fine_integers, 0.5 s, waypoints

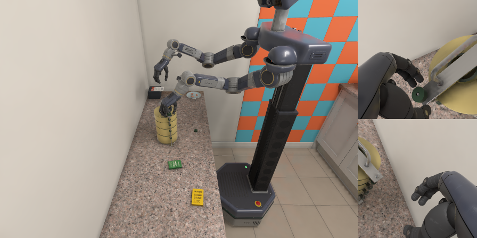R 639 -169 344, 0 0 -100, 77 64 0, 42, tips 15 19 125, 24 75 125, 6 75 125, -10 40 66, -21 39 60. L 579 100 258, 0 0 -100, -96 -27 0, 38, tips 15 -20 124, 23 -74 125, 6 -73 125, -10 -40 66, -21 -39 59. Base. Camera 474 1012 872, 4 -81 -58, -100 -3 -3
63915,-16901,34424,13237,28446,-8,4151,1464,1867,12451,2385,7507,12528,633,7530,12529,-988,4048,6561,-2146,3889,5979,57883,10023,25773,-25069,18923,9,3813,1509,-2031,12409,2336,-7352,12520,646,-7336,12549,-964,-4008,6612,-2097,-3867,5922,0,0,0

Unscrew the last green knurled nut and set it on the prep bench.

63913,-16907,34421,13238,28444,-11,4158,1477,1862,12452,2382,7514,12525,629,7537,12525,-991,4045,6571,-2129,3903,5946,57811,10057,25766,-18068,25697,-32,3846,1522,-2005,12410,2334,-7386,12544,641,-7377,12504,-966,-4014,6549,-2080,-3866,5924,5,5,0
